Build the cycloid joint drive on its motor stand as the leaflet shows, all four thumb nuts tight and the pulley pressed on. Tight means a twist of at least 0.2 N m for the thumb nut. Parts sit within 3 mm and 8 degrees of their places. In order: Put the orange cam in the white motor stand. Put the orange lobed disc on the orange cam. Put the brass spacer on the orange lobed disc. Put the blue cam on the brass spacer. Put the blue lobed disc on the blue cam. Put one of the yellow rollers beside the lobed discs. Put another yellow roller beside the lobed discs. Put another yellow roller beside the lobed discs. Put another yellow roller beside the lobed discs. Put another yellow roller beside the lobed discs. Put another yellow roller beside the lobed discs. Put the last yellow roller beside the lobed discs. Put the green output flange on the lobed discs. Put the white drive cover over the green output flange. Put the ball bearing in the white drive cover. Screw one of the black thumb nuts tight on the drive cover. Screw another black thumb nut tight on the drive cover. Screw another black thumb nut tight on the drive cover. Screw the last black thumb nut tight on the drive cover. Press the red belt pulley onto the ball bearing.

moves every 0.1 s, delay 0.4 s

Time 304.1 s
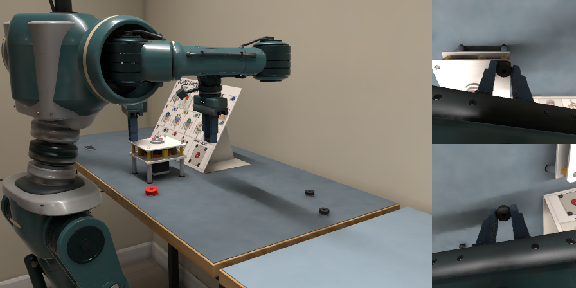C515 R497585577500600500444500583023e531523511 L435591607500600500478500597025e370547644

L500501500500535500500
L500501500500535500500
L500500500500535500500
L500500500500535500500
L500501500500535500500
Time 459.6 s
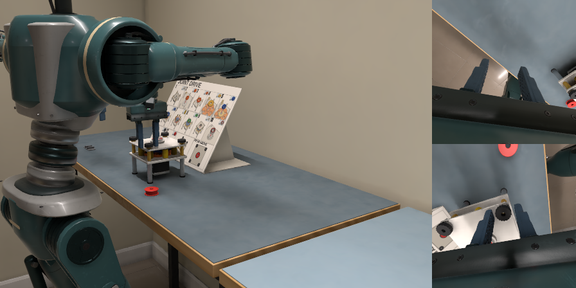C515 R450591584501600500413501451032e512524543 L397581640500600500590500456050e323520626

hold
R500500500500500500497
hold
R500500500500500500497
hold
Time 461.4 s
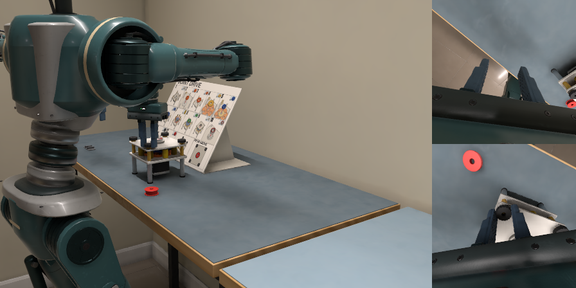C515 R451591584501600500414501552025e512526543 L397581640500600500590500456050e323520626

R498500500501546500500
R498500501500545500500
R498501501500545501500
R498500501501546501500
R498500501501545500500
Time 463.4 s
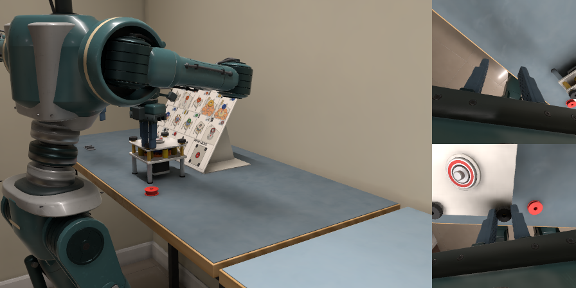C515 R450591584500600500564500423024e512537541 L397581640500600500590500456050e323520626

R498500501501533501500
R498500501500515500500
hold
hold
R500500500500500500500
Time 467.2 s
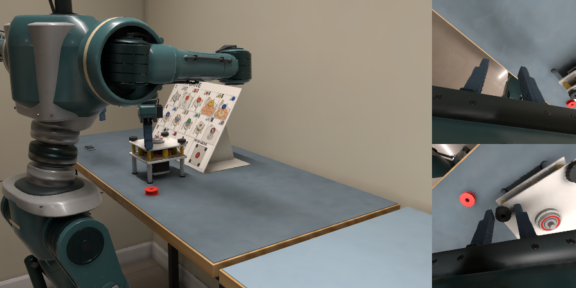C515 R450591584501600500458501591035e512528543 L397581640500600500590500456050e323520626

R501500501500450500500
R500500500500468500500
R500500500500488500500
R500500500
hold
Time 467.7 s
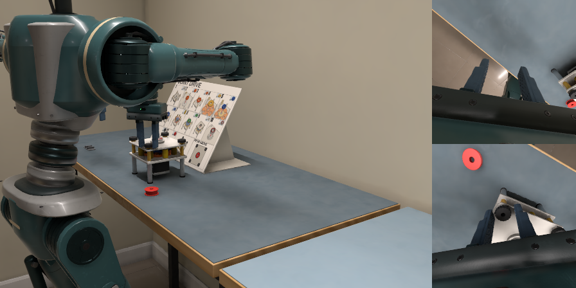C515 R451591584501600501401500515035e512525543 L397581640500600500590500456050e323520626

R500500500499500500497
hold
R500500500500500500497
R500500500501500500497
hold
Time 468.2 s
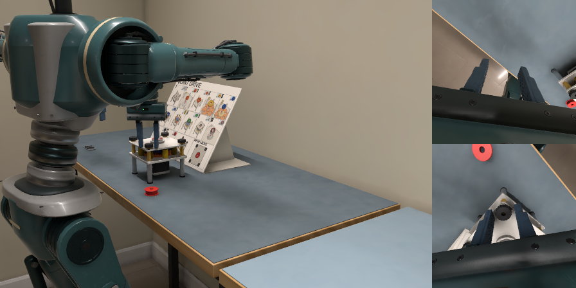C515 R451591584501600501400501504034e512525543 L397581640500600500590500456050e323520626

R500500499500500500497
hold
R500500500500500500497
hold
R500500500500500500497
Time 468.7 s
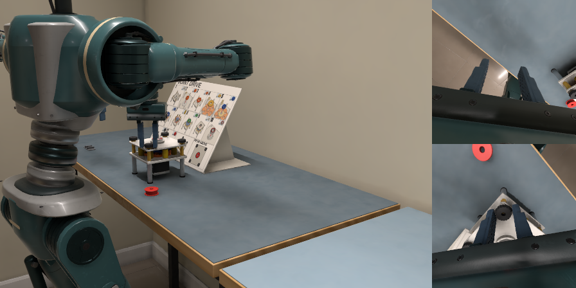C515 R451591584501600501400500504026e512525543 L397581640500600500590500456050e323520626

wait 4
R500500500500507500500
R500500500500521500500
R500500500500531500500
R500501500500535500500
R500501500500535501500
R500501500500535501500
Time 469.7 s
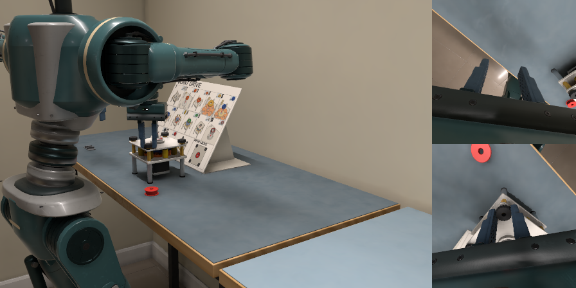C515 R451591584501600501402501518024e513526542 L397581640500600500590500456050e323520626

R499500500500535500500
R499500500500534500500
R499500501500534500497
R499500501500535500500
R499500501501535501500
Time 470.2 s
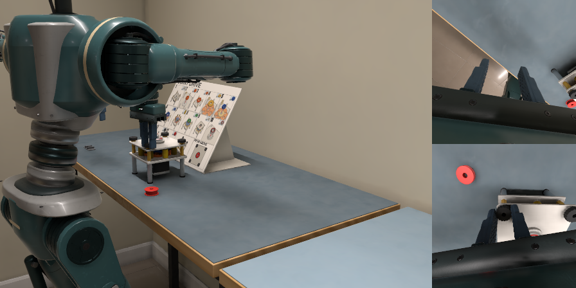C515 R451591583501600501434500575024e513527542 L397581640500600500590500456050e323520626

R499501501501535501500
R499500501501535500500
R499500501500535500497
R499500501500535501500
R499500501501535501500
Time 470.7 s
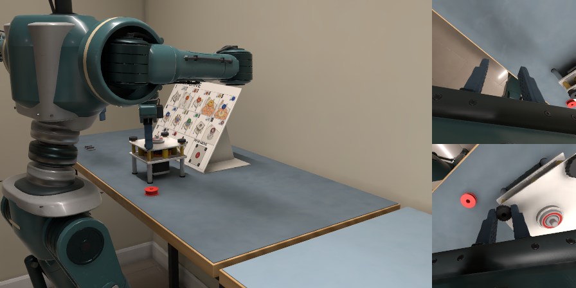C515 R451591583501600500494500600024e513529542 L397581640500600500590500456050e323520626

R499500501501535500500
R500500501500535500500
R500500501501535500500
R500500501501535500500
R500500501500535500500
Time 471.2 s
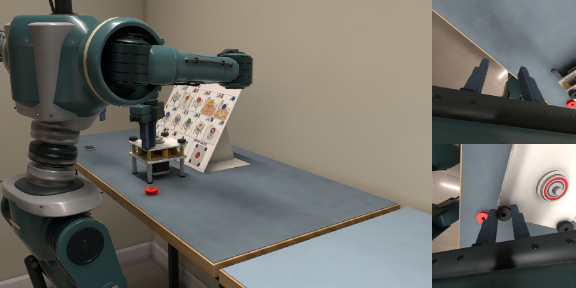C515 R451591583501600500557500582024e513531542 L397581640500600500590500456050e323520626

R500500501500535500500
R500500501501534501500
R500500501501535501500
R500500501500535500500
R500501501500535500500
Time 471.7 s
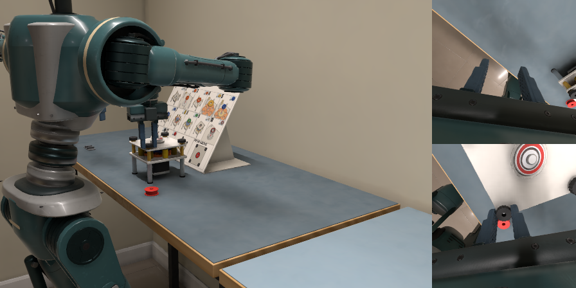C515 R450591583501600499596499529023e512534542 L396581640500600500590500456050e323520626

R500501501501535500500
R500501501501535500500
R500500501500535500500
R500500501500535500500
R500500501501535500500
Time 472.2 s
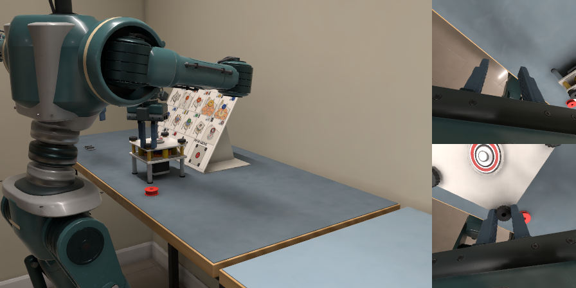C515 R450591583500600500593500464024e512536541 L397581640500600500590500456050e323520626

R500500500500500500500
hold
hold
hold
hold
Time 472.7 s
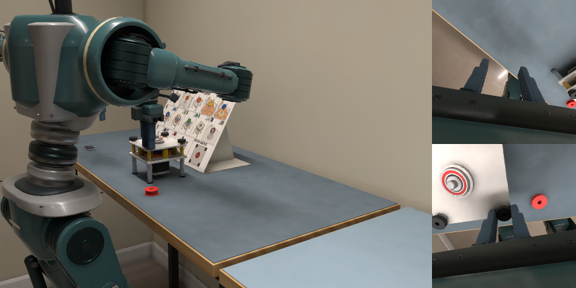C515 R450591584500600500568500426024e512538541 L397581640500600500590500456050e323520626

R500500500500500500490
R500500500500500500490
R500500500500500500490
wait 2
R500500500500501500500
R500500500500503500500
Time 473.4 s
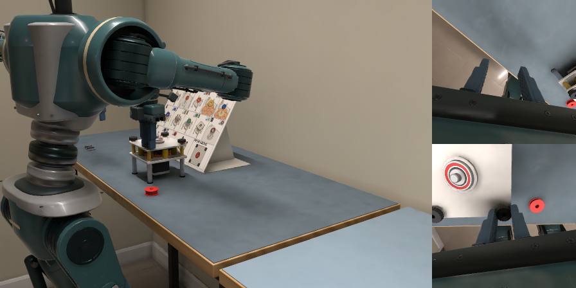C515 R450591583500600500572500430023e512538541 L397581640500600500590500456050e323520626

R500500500500504500500
R500500500500505500500
R500500500500505500500
R501500500500505500500
R501500500500505500500
R500500500500505500500
R500500500500505500500
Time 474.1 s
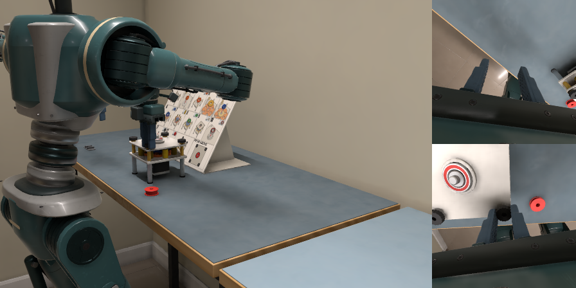C515 R450591584500600500567500426023e512538541 L397581640500600500590500456050e323520626

R500500500500505500500
R501500500500505500500
R500500500500505500500
R500500500500505500500
R501500500500505500500
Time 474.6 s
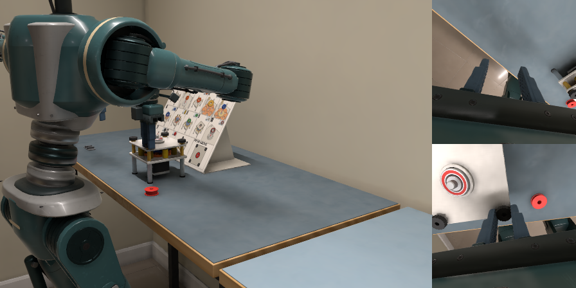C515 R450591584500600500561500421023e512539541 L397581640500600500590500456050e323520626

R501500500500505500500
R500500500500505500500
R500500500500505500500
hold
R500500500500502500500
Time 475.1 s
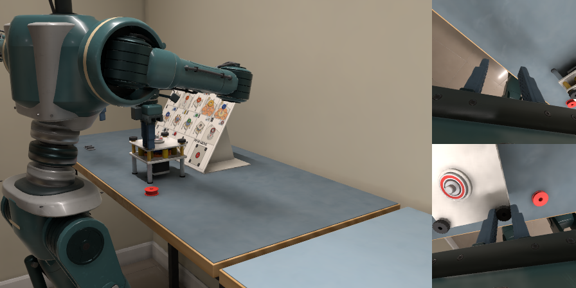C515 R450591584500600500554500416023e512539541 L396581640500600500590500456050e323520626

R500500500500503500500
hold
R500500500500502500500
R500500500500502500500
R500500500500503500500
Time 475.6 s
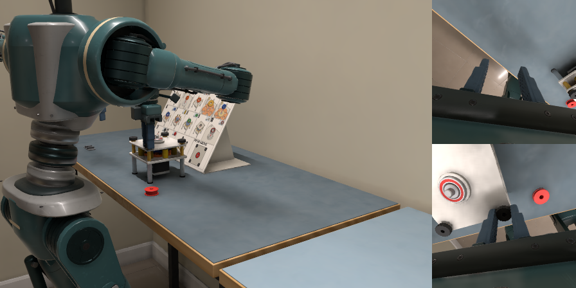C515 R450591584500600500549500413023e512540541 L396581640500600500590500456050e323520626

hold
R500500500500502500500
R500500500500502500500
R500500500500503500500
hold
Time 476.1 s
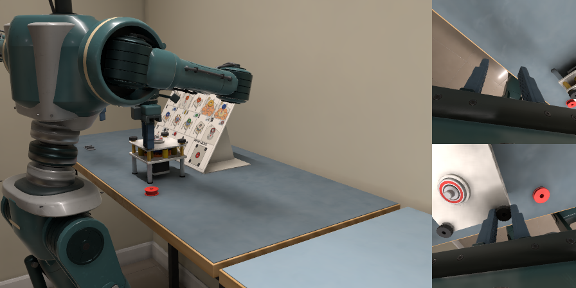C515 R450591584500600500546500411023e512540540 L397581640500600500590500456050e323520626

R500500499500502500500
R500500500500502500500
R500500500500503500500
hold
R500500500500502500500
